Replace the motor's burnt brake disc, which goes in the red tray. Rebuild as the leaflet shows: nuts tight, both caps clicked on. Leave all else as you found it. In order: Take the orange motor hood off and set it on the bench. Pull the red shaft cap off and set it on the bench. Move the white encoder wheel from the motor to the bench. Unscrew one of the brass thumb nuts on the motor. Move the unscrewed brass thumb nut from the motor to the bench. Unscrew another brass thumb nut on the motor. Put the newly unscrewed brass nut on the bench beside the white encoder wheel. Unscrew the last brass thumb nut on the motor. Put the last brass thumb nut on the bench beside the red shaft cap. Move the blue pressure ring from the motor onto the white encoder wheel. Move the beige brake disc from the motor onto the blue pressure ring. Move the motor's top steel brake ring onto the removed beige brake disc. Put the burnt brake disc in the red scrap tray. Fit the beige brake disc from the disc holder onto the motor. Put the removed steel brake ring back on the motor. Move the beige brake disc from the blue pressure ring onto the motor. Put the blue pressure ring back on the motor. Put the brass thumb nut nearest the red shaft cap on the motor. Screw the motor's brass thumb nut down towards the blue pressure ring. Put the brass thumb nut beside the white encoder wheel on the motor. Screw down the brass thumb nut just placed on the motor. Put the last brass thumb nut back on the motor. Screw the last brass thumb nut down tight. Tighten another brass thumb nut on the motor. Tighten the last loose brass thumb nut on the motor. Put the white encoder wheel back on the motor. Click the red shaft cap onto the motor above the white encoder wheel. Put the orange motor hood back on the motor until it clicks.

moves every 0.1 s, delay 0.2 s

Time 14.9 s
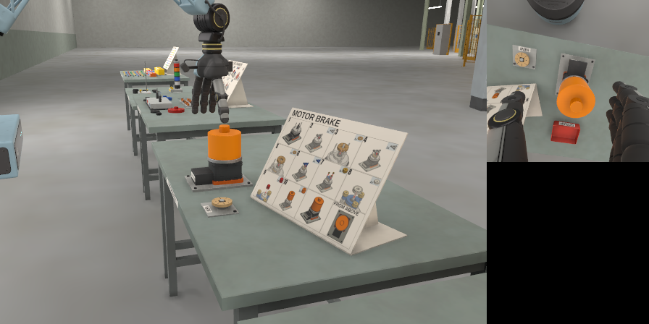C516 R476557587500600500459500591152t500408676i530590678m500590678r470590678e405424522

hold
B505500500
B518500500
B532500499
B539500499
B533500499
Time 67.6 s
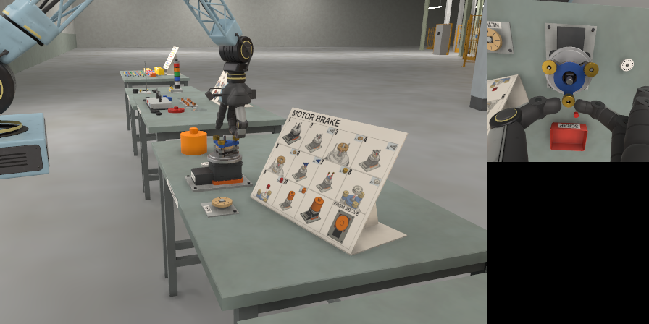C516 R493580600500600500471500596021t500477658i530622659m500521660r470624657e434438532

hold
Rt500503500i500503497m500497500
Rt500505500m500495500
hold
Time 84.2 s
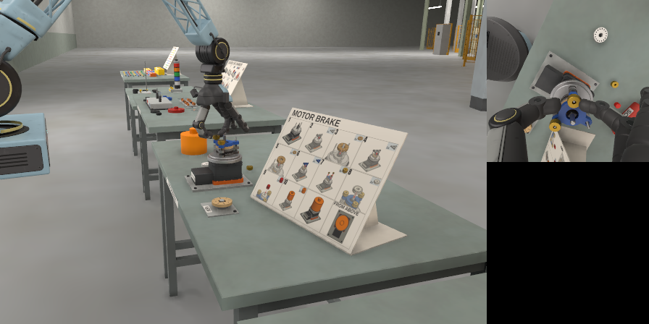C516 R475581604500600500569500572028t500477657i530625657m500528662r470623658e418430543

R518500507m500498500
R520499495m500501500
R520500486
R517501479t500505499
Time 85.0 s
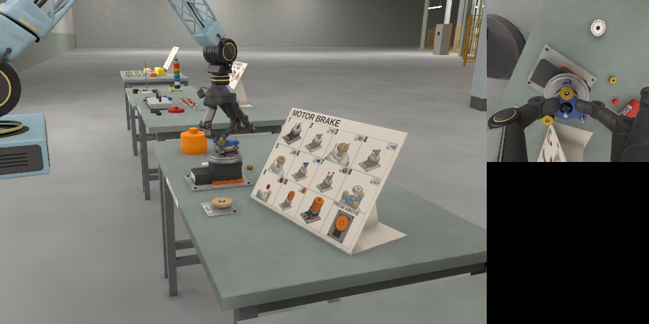C516 R481581601500600500569500573022t500476658i530625657m500521660r470623658e421432543

R481499514
R483501522
R491502522m500490497
R507502514m500492498
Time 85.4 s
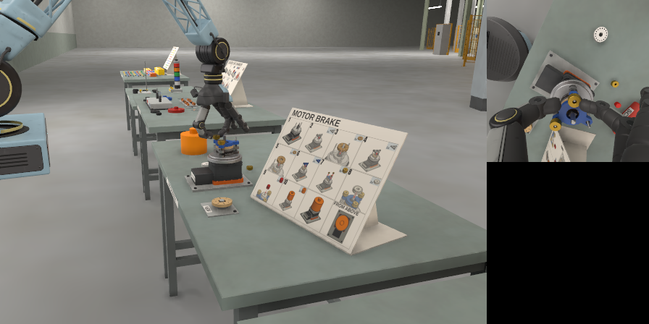C516 R475581603500600500569500572029t500477658i530625657m500529662r470623658e418430543

R518500506m500498500
R521499494
R521499487m500502500
R516501482t500505498m500501500
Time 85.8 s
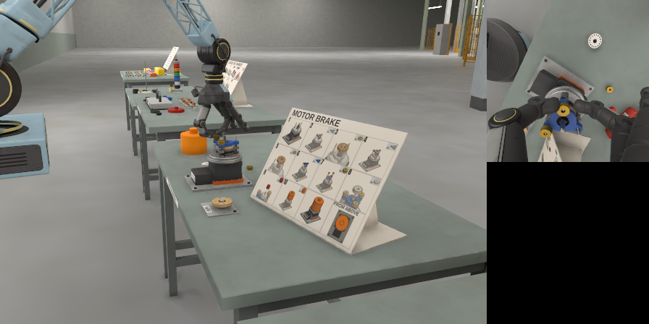C516 R476581608499600499569501573023t500473659i530625657m500520660r470623658e419433547

R506502482t500507498m500501500
R491502486t500505498
R482500493t500501499
R479500504
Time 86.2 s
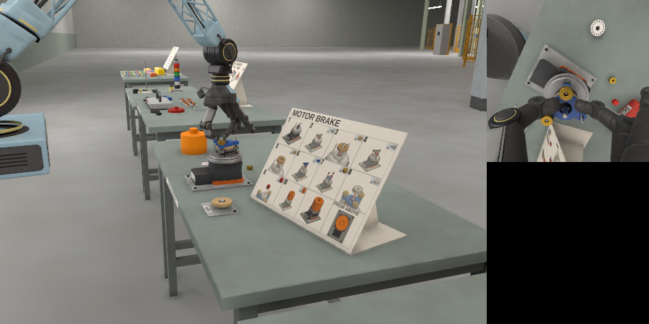C516 R481582601499600500569501573022t500476658i530625657m500521660r470623658e421433543

R480500514
R482501520t500499501m500494499
R492501518m500490497
R507501505m500491497
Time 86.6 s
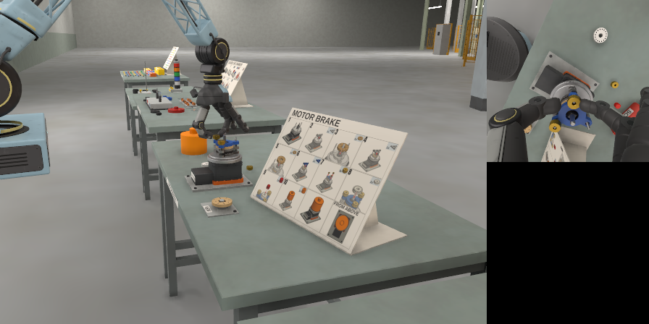C516 R474581604500600500569500572029t500477657i530625657m500529662r470623658e418430543

R515500493m500498499
R512499490
R505499495m500502501
hold
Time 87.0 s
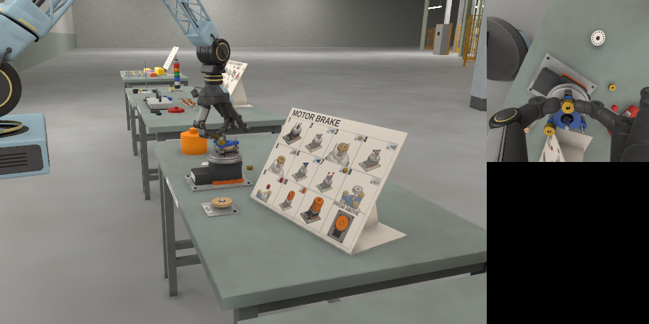C516 R477581605500600500569500573021t500476658i530625657m500520659r470623658e418432545

hold
R492499506
R487499512
R495499513
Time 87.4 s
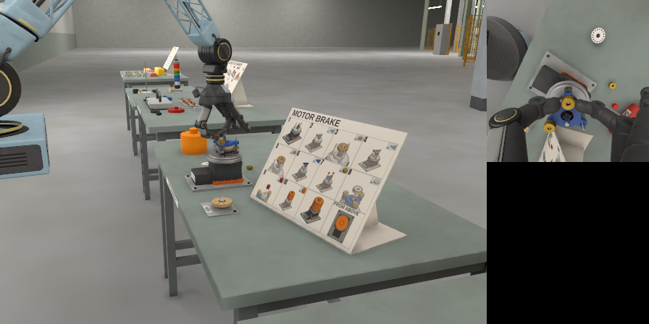C516 R477581604500600500569500573022t500476658i530625657m500522660r470623658e419432544

R511500506
R520501495
R520500487t500501499
R515501482t500505498
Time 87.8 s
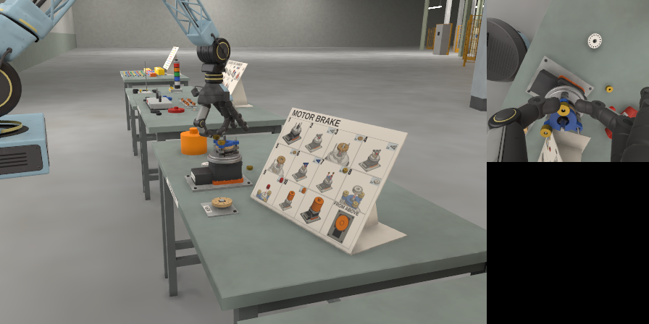C516 R476581608499600499569501573025t500473659i530625657m500522660r470623658e418433547

R507502481t500506498
R493502486
R484500493t500501500
R479499504
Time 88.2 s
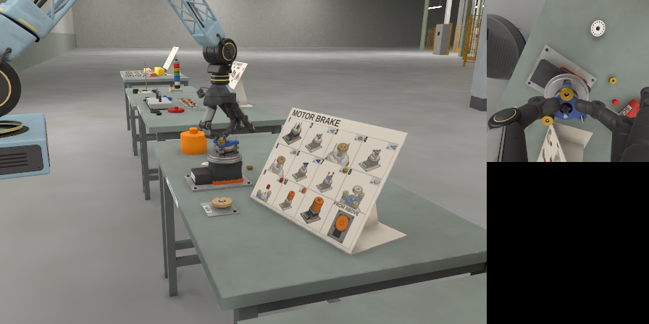C516 R481581601500600500569501573022t500476658i530625657m500522660r470623658e421432543

R479500513
R483502520m500493498
R493502519m500490497
R509501513m500492497
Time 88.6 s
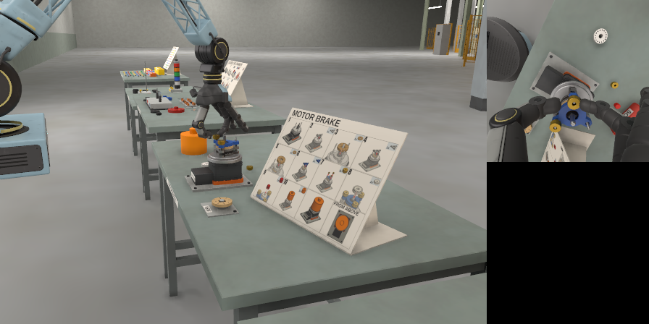C516 R474581604500600500569500572029t500477658i530625657m500529662r470623658e417430543

R517499507m500498499
R520499496m500501500
R519499488m500502501
R515501482
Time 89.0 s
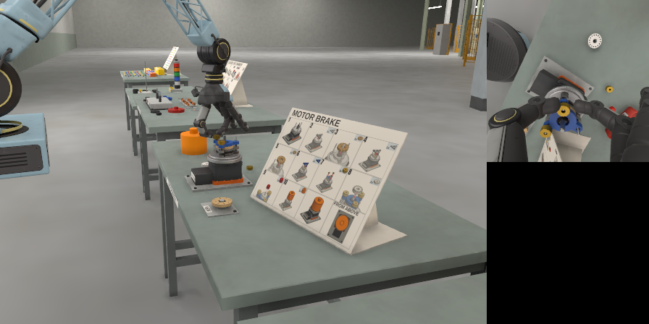C516 R476581609499600499569501573023t500474659i530625657m500520659r470623658e419433547

R506501483t500506498
R492498494t500505498
R486494506t500502499
R489495509t500500501
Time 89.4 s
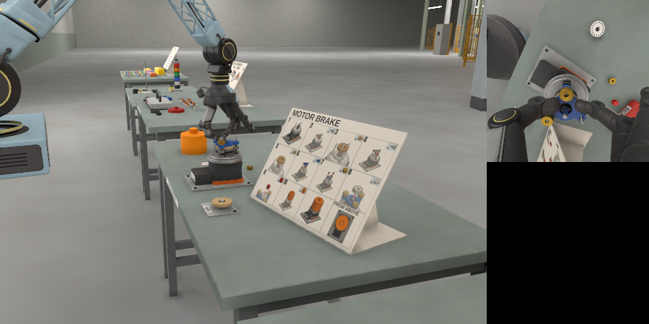C516 R480581602500600500569500573021t500476658i530625657m500521660r470623658e420432543

Rt500499500
Rt500499500
R500500499
Rt500502500m500498500
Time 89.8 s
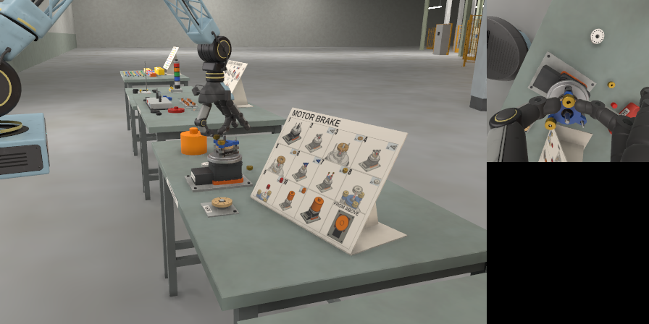C516 R477580604500600500569500573021t500476658i530625657m500521660r470623658e418431544

Rt500505500m500495500
hold
Rt500504500m500499500
Rt500503500
Rt500501499i500499501m500494497r500501499
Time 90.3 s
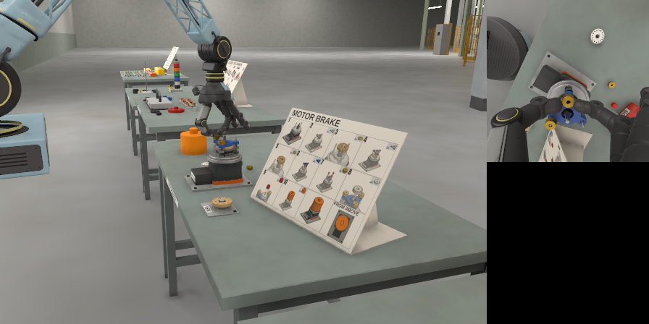C516 R477580604500600500569500573015t500480658i530625657m500519661r470623658e418431544

Rt500507495i500494505m500483491r500498502
Rt500513491i500493506m500474484r500494505
Rt500515490i500492506m500472482r500491507
Rt500516490i500492506m500471482r500491507
Ri500492506r500494505
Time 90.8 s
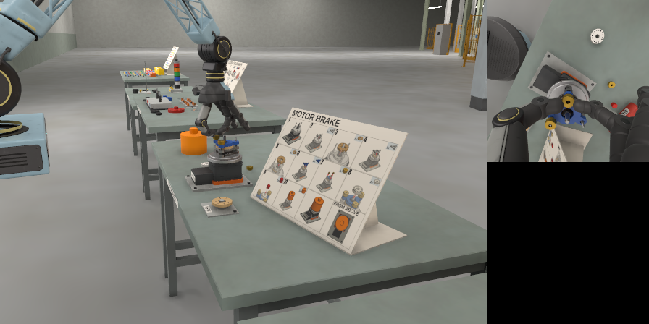C516 R477580604500600500569500573015t500481658i530620661m500519660r470621661e418431544

Ri500492505r500497502
Ri500492505
Ri500492505r500498501
R500500500i500492505r500497502
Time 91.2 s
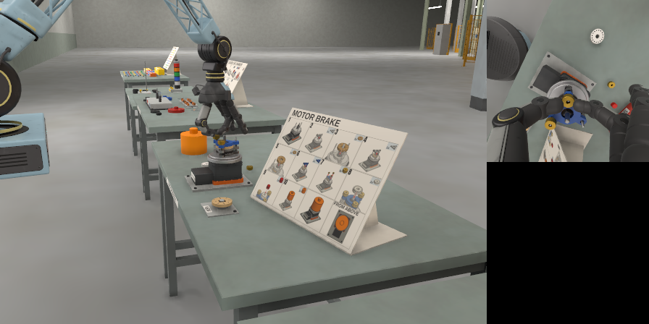C516 R477579604500600500569500573015t500481658i530611667m500519661r470609669e418431544

R500499500i500492505r500497502
R500498500i500492504r500496502
R500497500r500499501
R500496500r500499500
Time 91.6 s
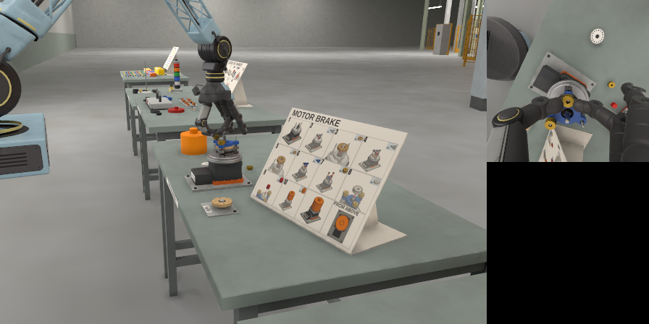C516 R477579605500600500569500573015t500480658i530601673m500519661r470607671e418431544

R500496500t500517489i500498501r500499501
R501495500r500502499
R501494500
R500493500
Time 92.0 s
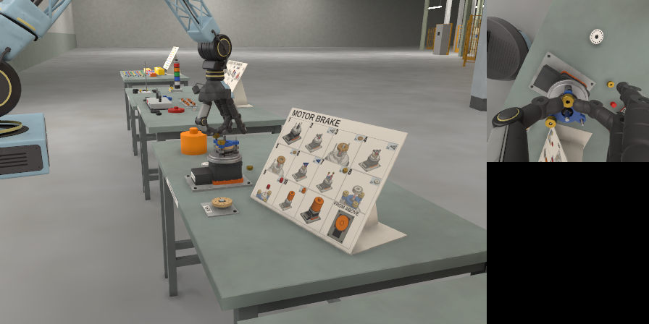C516 R477578605500600500569500573014t500480658i530596676m500518661r470603674e418430543

R499493499
R499495499
hold
hold
